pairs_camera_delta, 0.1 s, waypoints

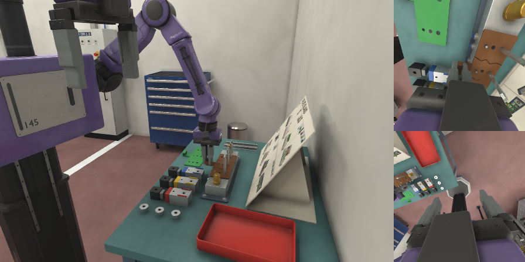R -138 -86 361, 2 94 35, -47 32 -82, 94. L 41 109 883, 2 94 35, 95 9 -29, 11. Base. Camera 468, -2 -94 -35

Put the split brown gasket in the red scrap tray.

R: position x=-1 y=+0 z=+0 | L: position x=+1 y=-4 z=-1 rotation rx=+0.0 ry=-0.1 rz=+0.1 grip=-11 | base forward=+0 left=+0 turn_left=+0.0
